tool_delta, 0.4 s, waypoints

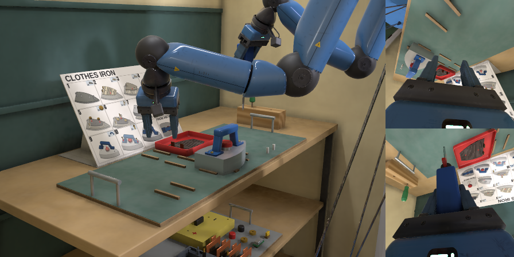R 161 129 1351, -36 85 38, -74 -1 -68, 46. L -76 273 1001, 5 91 42, -99 0 11, 55. Base. Camera 427, 0 26 97, 100 -1 0

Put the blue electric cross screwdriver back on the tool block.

R466403527530498548490 L500500501500499500500 B500500500
